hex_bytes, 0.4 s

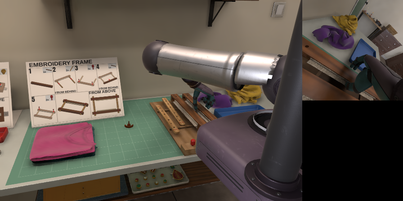R 257 477 1025, 0 100 0, 96 0 28, 47, tips 15 16 125, 24 78 125, 7 78 126, -10 40 66, -21 39 60. Base. Camera 538, 1 40 92, 100 -2 0

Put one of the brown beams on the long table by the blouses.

7F67F4865800800800828800800800800800800800800800800800800800800800800800800
